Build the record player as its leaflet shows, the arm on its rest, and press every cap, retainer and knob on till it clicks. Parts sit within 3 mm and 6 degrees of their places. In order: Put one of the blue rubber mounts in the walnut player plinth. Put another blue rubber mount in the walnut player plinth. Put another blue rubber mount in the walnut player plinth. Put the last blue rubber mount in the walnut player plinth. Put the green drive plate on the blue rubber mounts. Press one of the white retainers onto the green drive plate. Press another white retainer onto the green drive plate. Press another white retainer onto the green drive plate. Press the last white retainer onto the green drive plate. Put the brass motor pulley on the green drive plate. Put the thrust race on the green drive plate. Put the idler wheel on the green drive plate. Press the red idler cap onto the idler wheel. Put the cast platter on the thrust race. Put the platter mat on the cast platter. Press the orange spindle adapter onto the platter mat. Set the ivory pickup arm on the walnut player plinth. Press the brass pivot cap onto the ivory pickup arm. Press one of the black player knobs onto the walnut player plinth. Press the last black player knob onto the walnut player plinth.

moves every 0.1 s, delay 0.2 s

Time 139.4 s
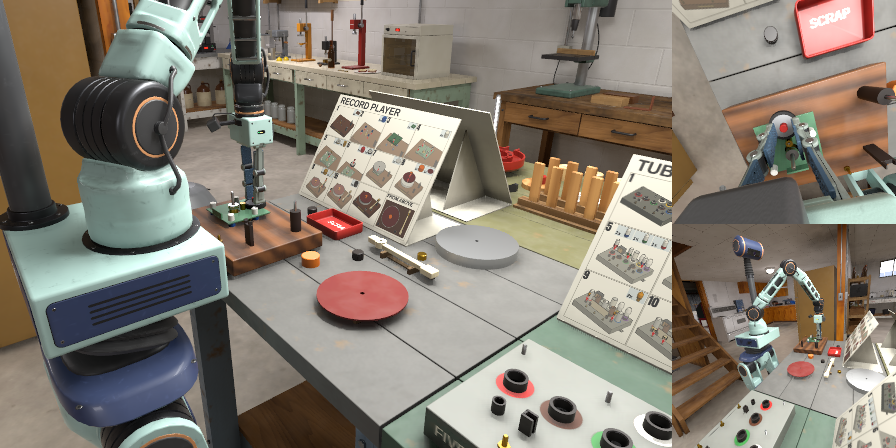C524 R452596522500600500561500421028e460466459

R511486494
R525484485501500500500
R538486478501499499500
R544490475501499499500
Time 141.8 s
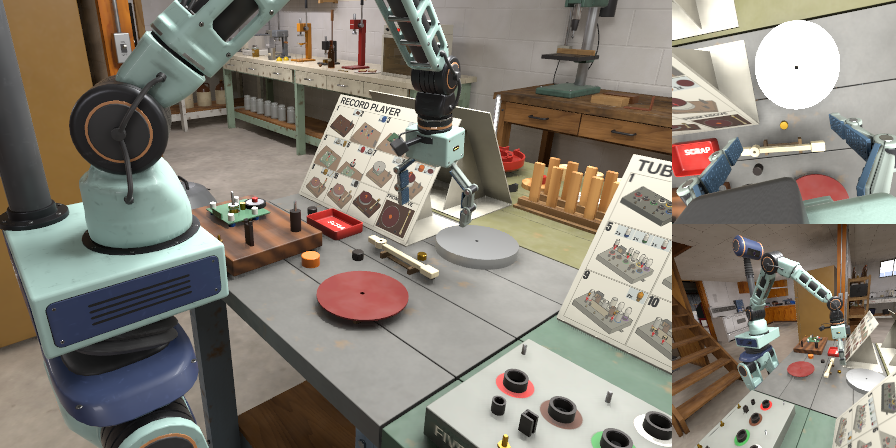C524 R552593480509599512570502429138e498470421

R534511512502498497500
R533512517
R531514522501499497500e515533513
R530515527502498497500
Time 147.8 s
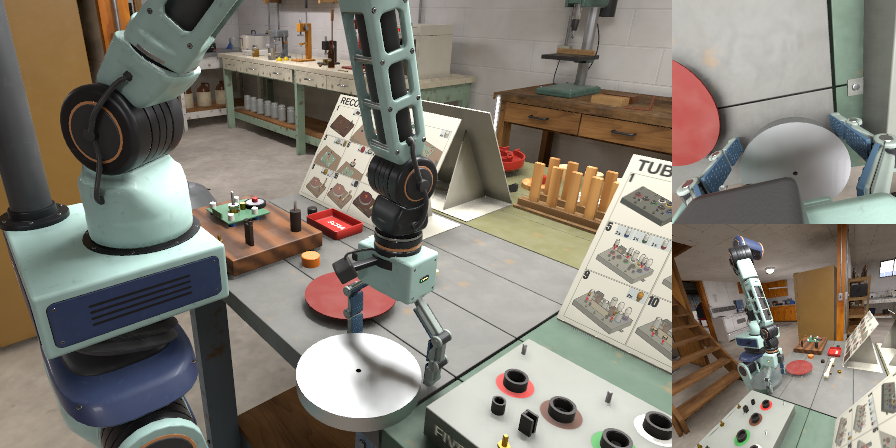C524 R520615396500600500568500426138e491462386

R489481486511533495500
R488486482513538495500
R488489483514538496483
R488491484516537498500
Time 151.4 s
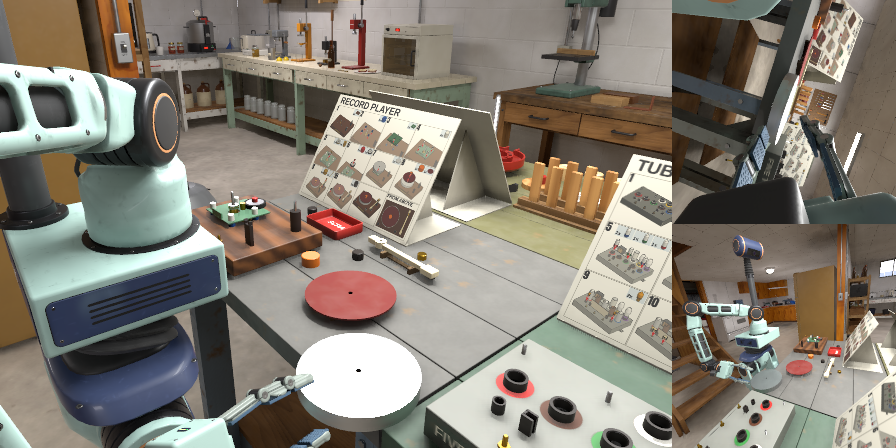C524 R488611362564516575474413541057e428513312

R497506499519501510500
R499504500510501506500
hold
hold
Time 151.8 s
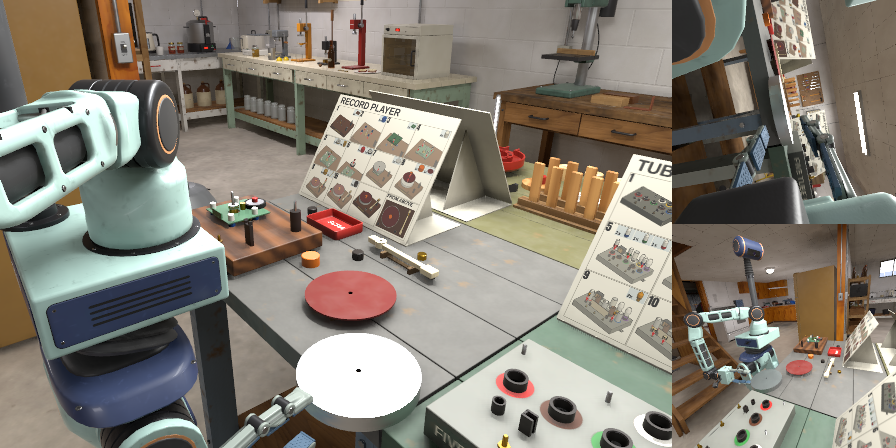C524 R486615361565501576498400502057e433527310

hold
hold
R503500503
R507501508500500500495
R511501514
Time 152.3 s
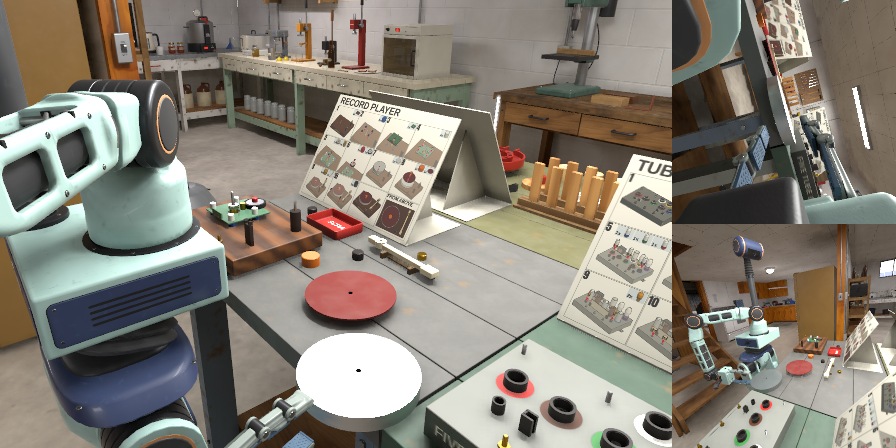C524 R486615361566500575500400500057e433528310

R514500517500500500489
R516500519e504502500
R516500518500500500497
R513500514
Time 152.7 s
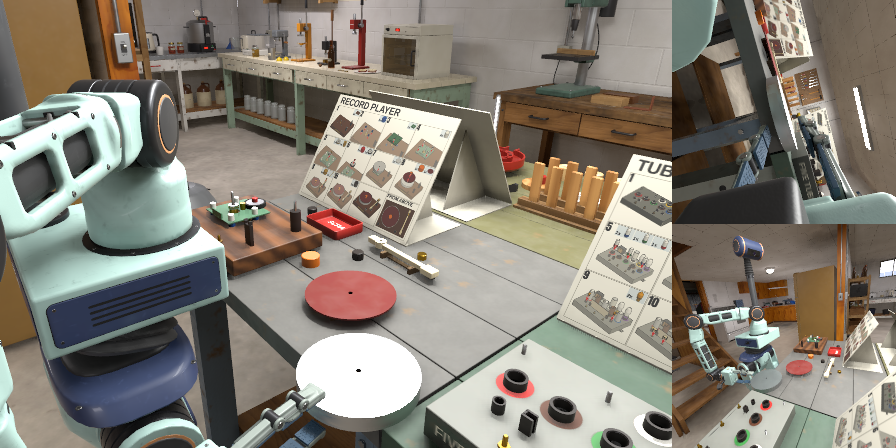C524 R490615366566500575500400500050e436528310

R509500510
R504500505
hold
hold
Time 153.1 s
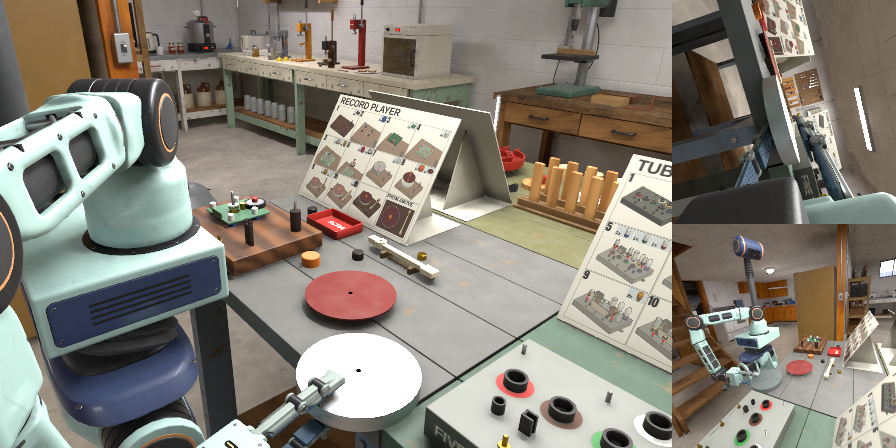C524 R496615373566500575500400500044e438530310

R500500499500500500490
hold
R500500500
hold
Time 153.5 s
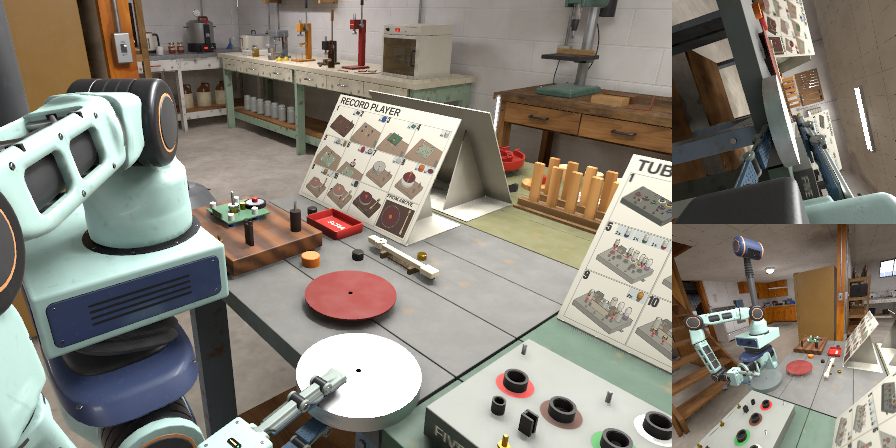C524 R497615373566500575500400500041e438529310

R500500500500500500466
hold
hold
hold
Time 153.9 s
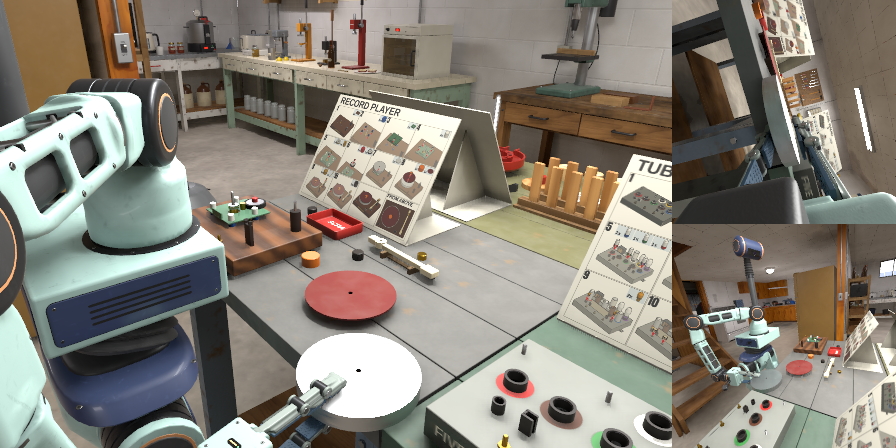C524 R497615373566500575500400500028e438529310

hold
hold
R500501500
hold
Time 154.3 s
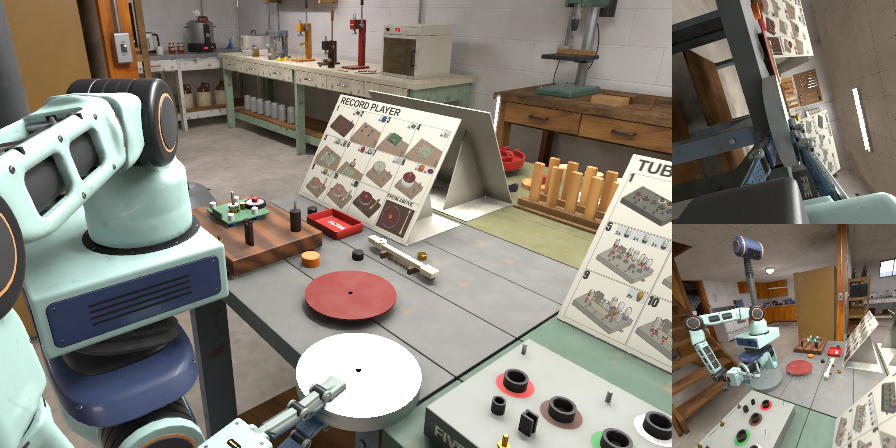C524 R497615373566498575499400499017e438530310

hold
R500496500
R499491499
R492485493
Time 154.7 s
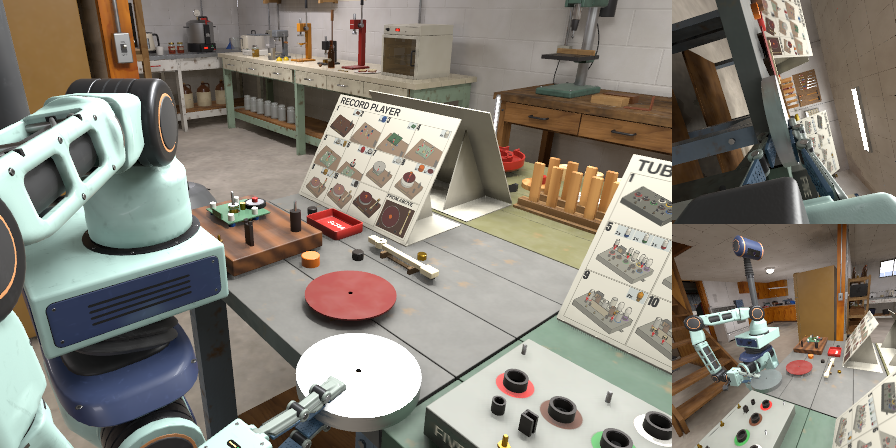C524 R497615373566498575498400499016e438531310

R483483488
R477485484
R476490483e484493501
R482496486
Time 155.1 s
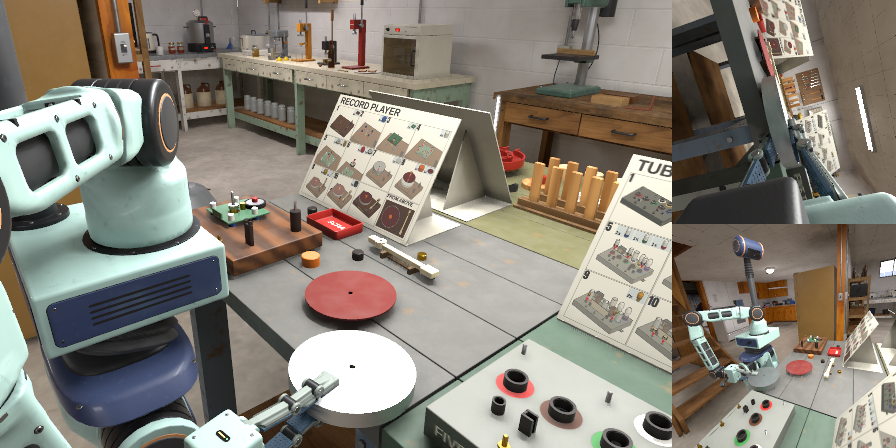C524 R493610371566502575501400501016e436523311

R489499492
R496500497
hold
hold
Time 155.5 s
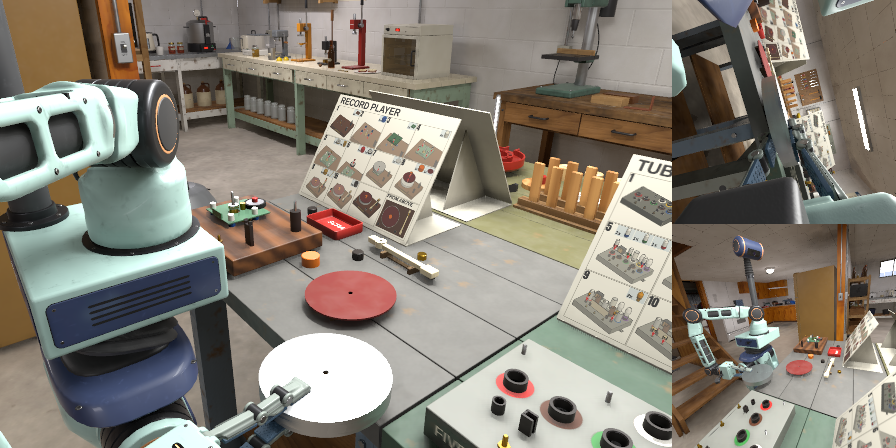C524 R485608364566501575501400500016e432520311

R500499500
R500499500501500499500 B500501500
B499503500
B499506500
B498508500
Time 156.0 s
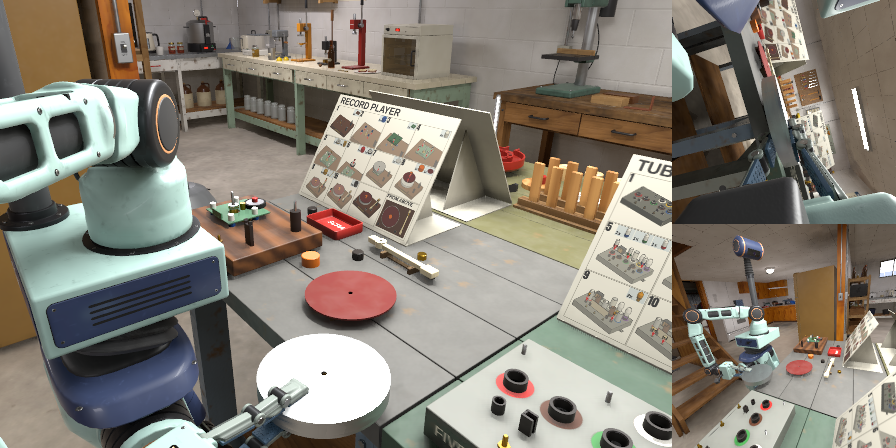C524 R485608364566500575500400500016e432520311

B498510500
B498512500
B497515500
B497517500
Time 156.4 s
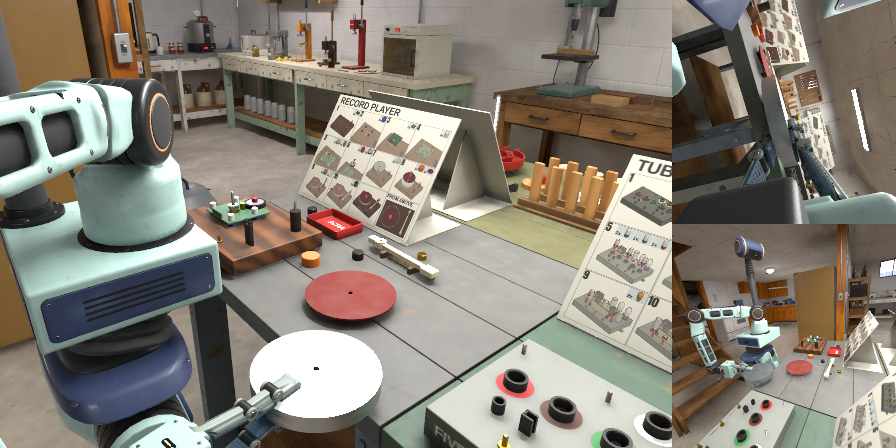C524 R482608367566500575500400500016e429521313

B497519500
B496521500
B495523500
B495525500
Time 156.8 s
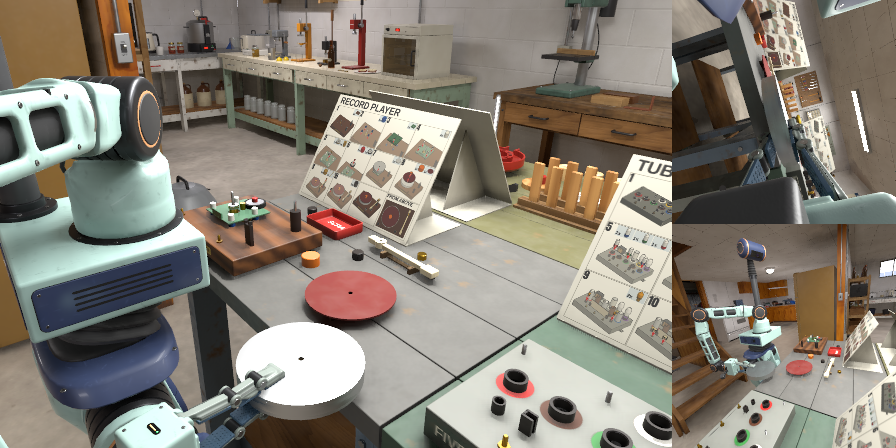C524 R477608371566500575500400500016e424521318

B495527500
B495528500
B494530500
B494531500
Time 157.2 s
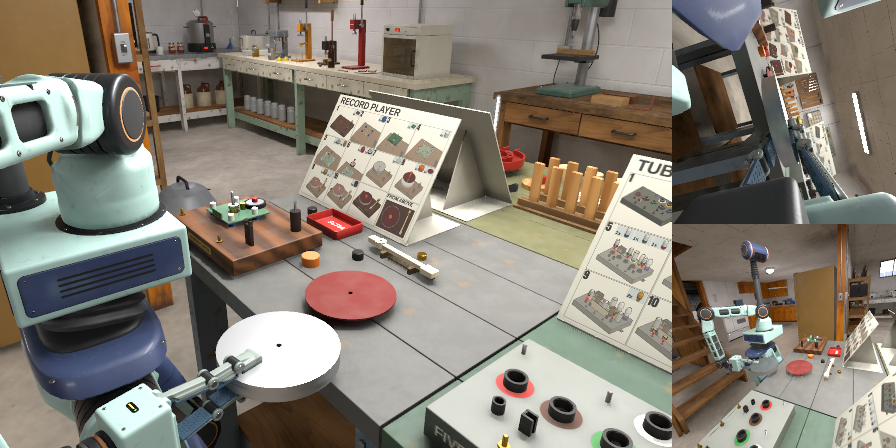C524 R467608380566500575500400500016e415521325

B494533500
B494534501
B493535501
B493536500
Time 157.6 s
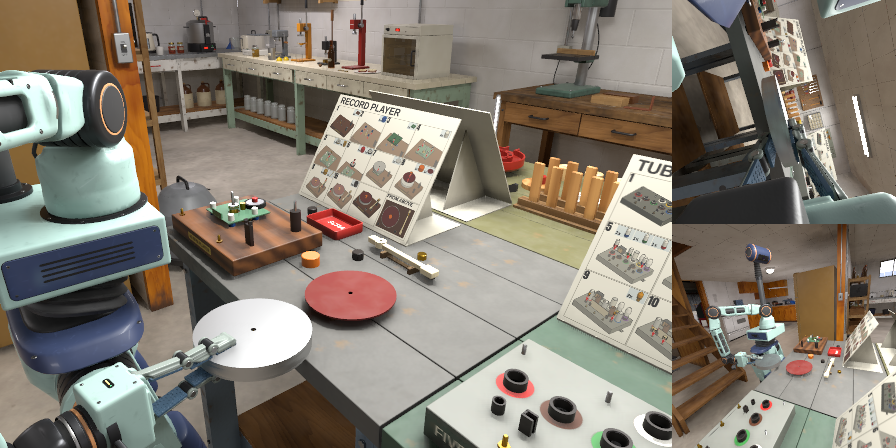C524 R458608388566500575500400500016e405521335

B493537500
B493537500
B493539500
B492540500
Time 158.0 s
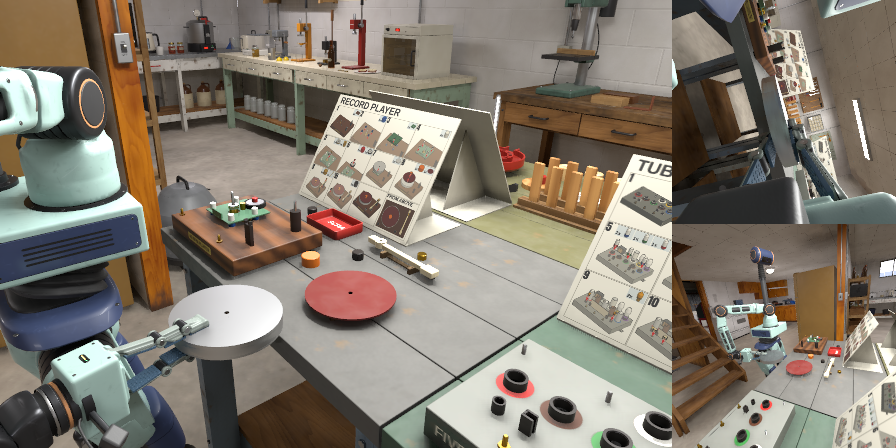C524 R446608399566500576500400500016e393521345

B492540500
B492540500
B493539500
B493539500
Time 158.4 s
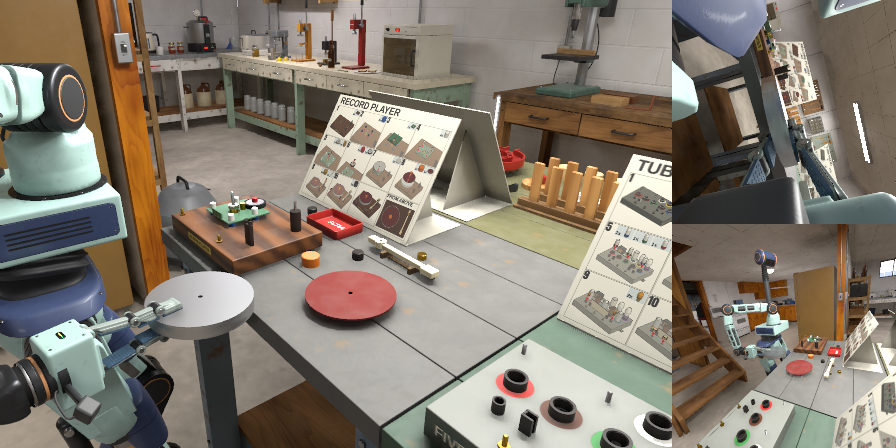C524 R433608411566500576500400500016e380521357

B493540500
B492541500
B492539500
B492539500
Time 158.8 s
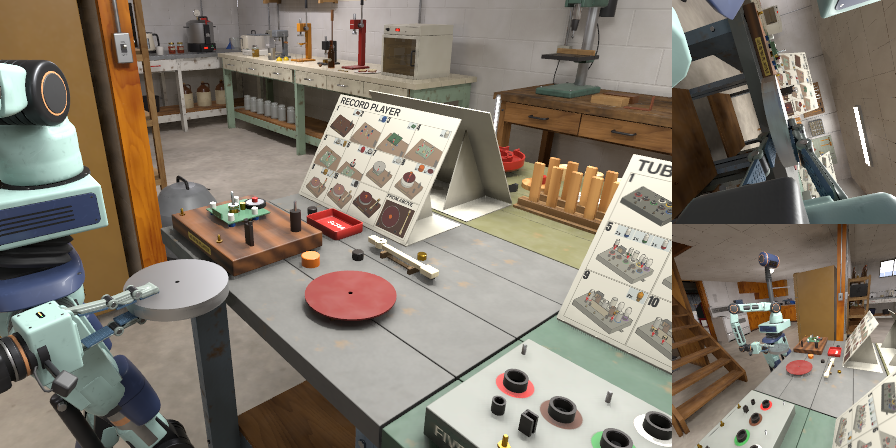C524 R418608424565500576500400500016e366521369

B493538500
B493537501
B493536501
B494535500
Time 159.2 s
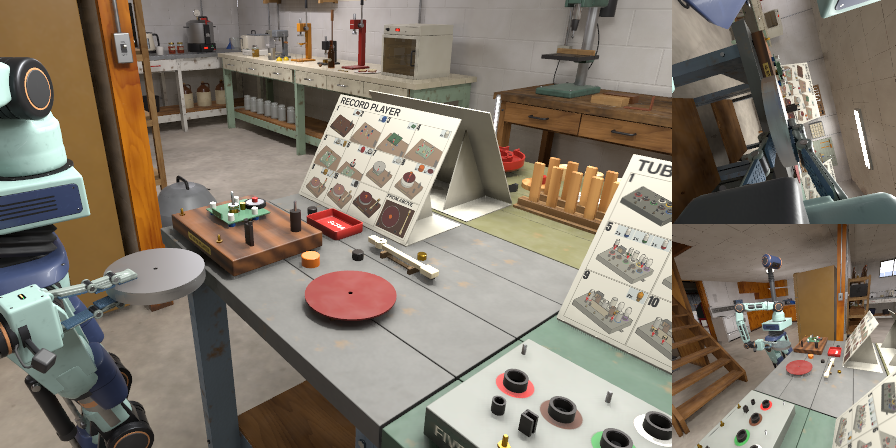C524 R405608436566500576500400500016e353521381

B494534500
B494532500
B494532500
B494530500
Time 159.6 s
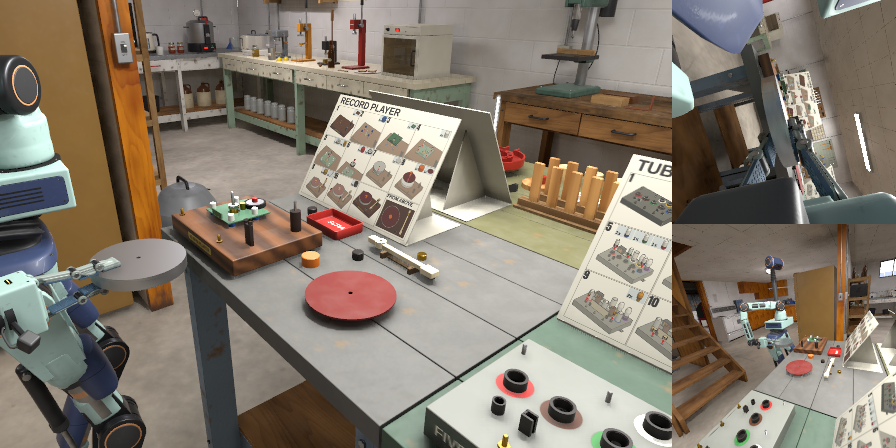C524 R393608446565500576500400500016e342521391

B494528500
B495526500
B496525500
B496523500
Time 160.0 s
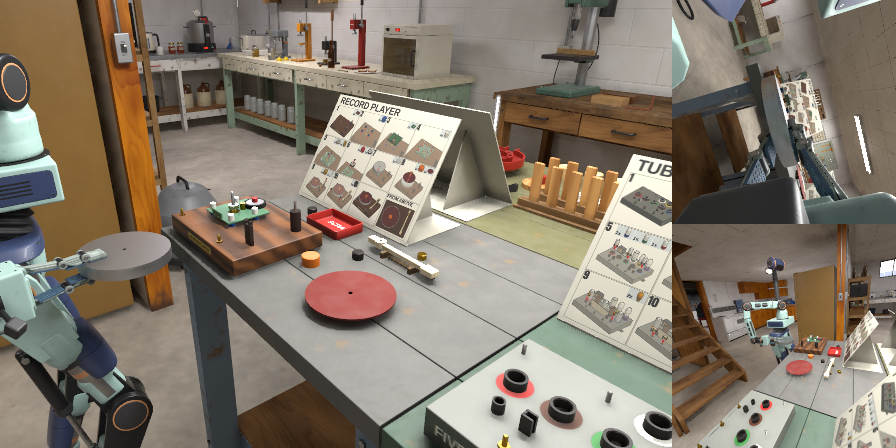C524 R383608454565500576500400500016e331521400

B496521500
B496519500
B497517500
B497514500
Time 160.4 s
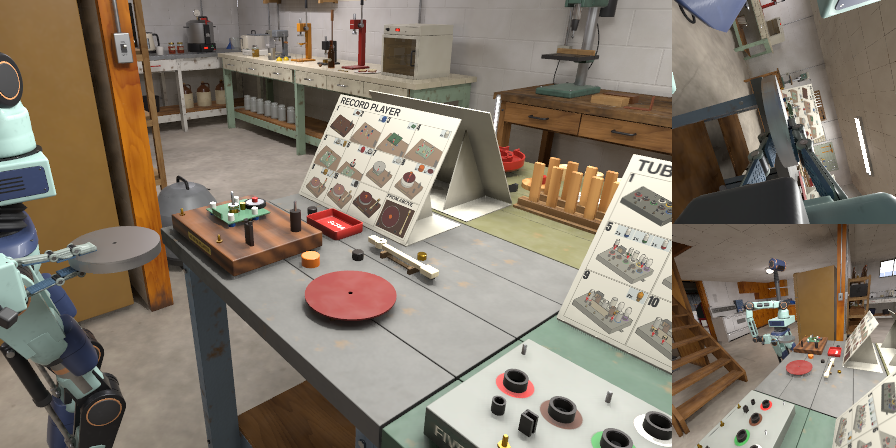C524 R376608461565500576500400500016e324521407

B498512500
B498510500
B498508500
B499506500
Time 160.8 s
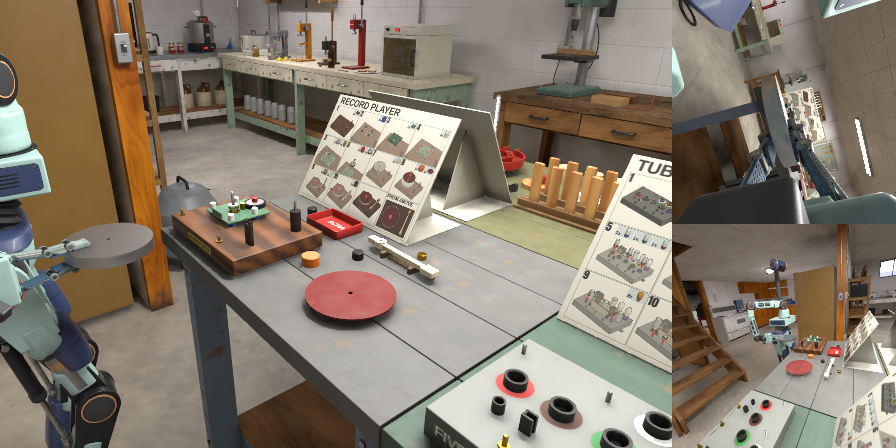C524 R372608465565500576500400500016e319521411

hold
hold
hold
hold
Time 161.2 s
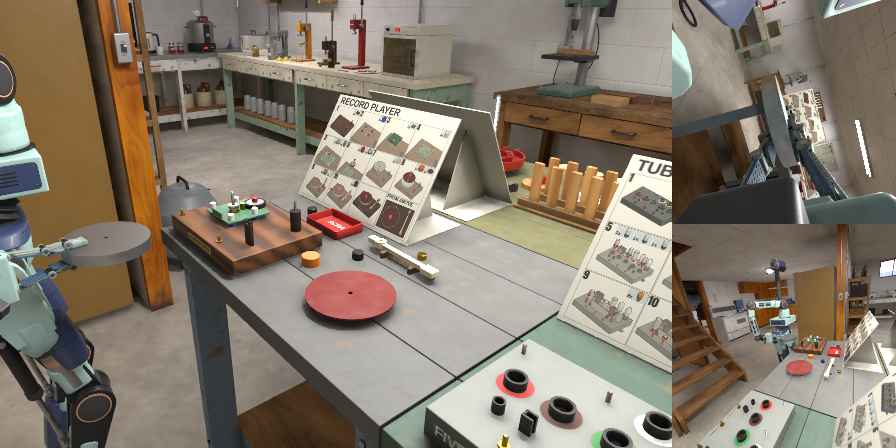C524 R370608467565500576500400500016e317521413

hold
R500493500
R503486501
R512479507
R523475514
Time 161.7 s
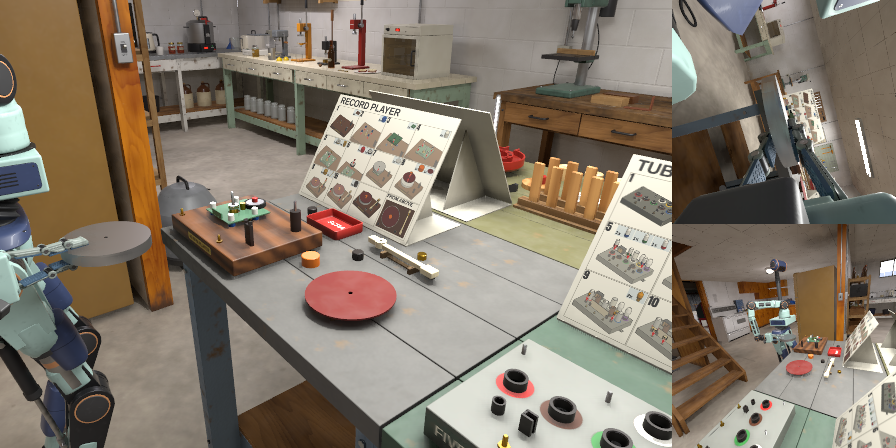C524 R370607467565500576500400500016e317520413

R532475519501500499500e513480504
R537477521501501499500e512485503
R538480521502502498500
R538482522
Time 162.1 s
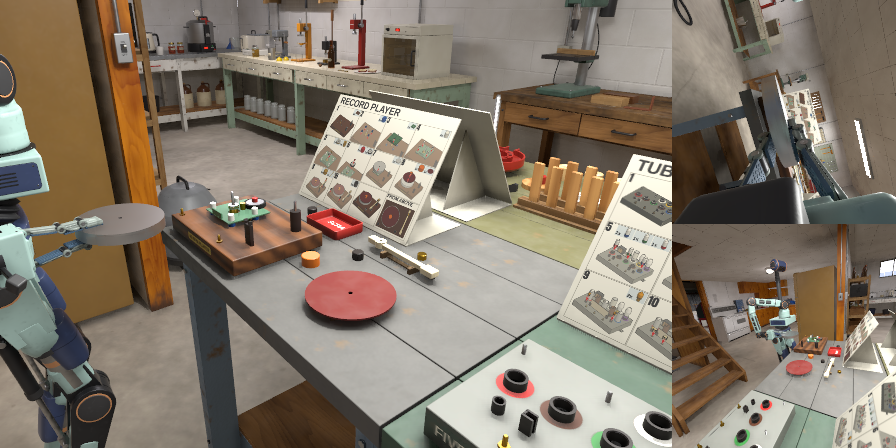C524 R377599471566501575501400500016e321510415

R539484523501501499500
R540485523501502499500e518495503
R540487523e517500502
R541488524501502499500e519503502
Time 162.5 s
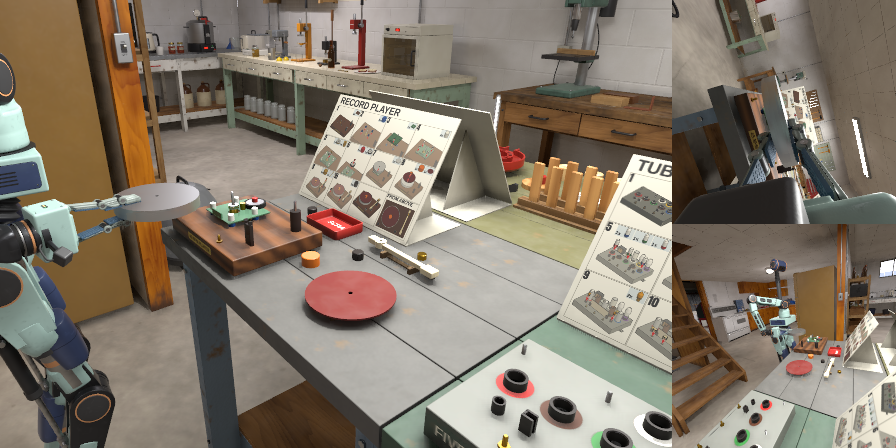C524 R396590482567499574500400500016e329506416

R541491524501502499500e520506501
R541494523e522511501
R539499521501501499500e523514501
R536503520501501499500e524518502
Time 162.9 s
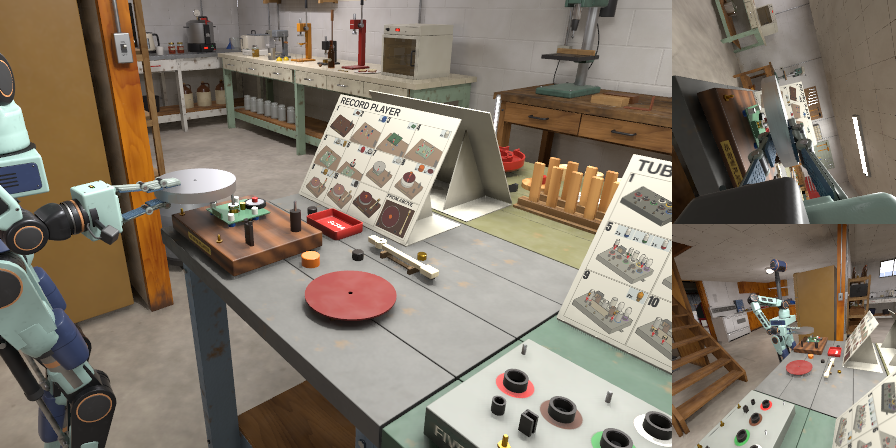C524 R414585493569499572499400499016e338506418

R526506514e518515501
R515506508e512513501
R507504502e504506499
Re500504499
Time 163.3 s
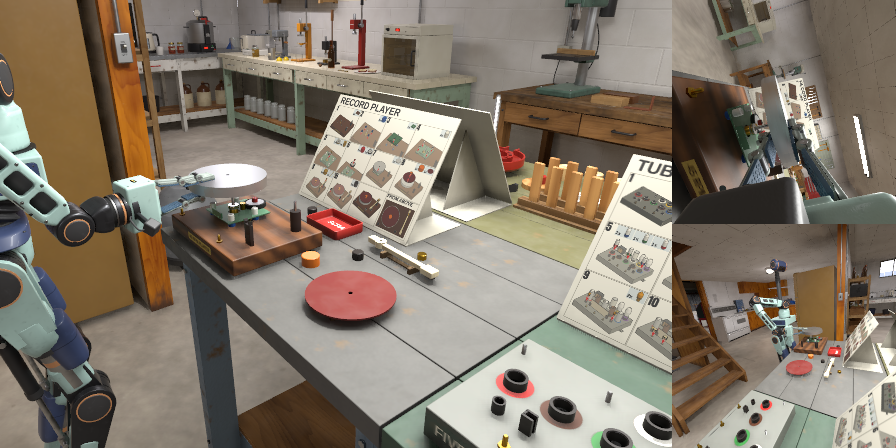C524 R428586502570498572499400499016e348513419

hold
hold
hold
R499504499
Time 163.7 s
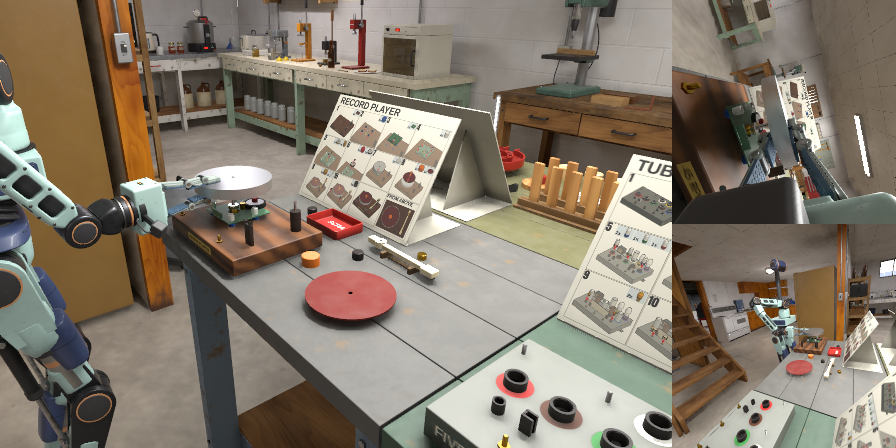C524 R430587503570498571499400499016e349514419

R498509498500500499500
R498511498
R498510498
R499510499500500500500
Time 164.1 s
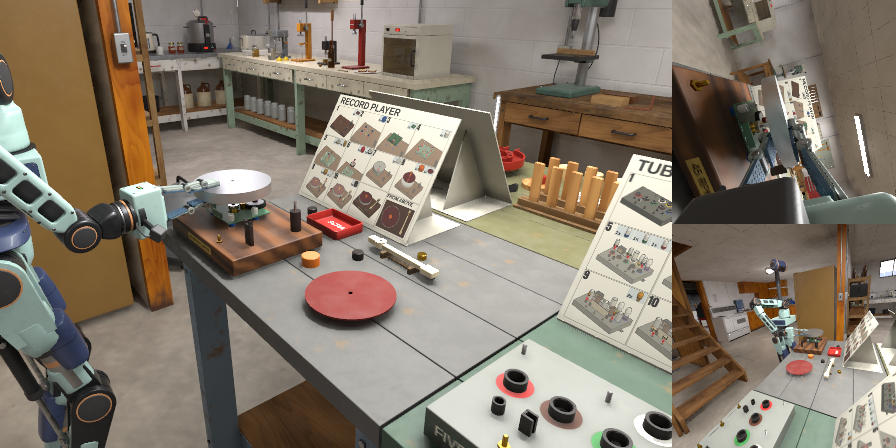C524 R430590502570498571498400499016e349516419

R500511500
R500514501
R500517500
R501514500
